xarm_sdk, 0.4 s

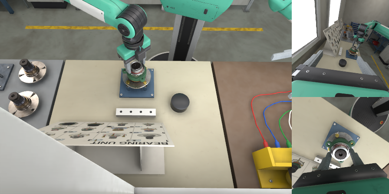R 488 -120 132, -1 1 -100, -86 52 1, 59. L 502 320 306, 40 -89 -24, -91 -41 3, 110. Camera 891 64 717, -43 -15 -89, -34 94 0
right.set_servo_cartesian([488.3, -120.4, 132.1, 179.3, 0.2, -121.0])
right.set_gripper_position(459)
left.set_servo_cartesian([501.7, 320.1, 306.0, 172.9, -75.8, -58.6])
left.set_gripper_position(850)

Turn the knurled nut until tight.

right.set_servo_cartesian([488.1, -119.9, 132.6, 179.3, 0.1, -125.5])
right.set_gripper_position(296)
left.set_servo_cartesian([501.8, 320.3, 305.9, 173.2, -75.8, -58.9])
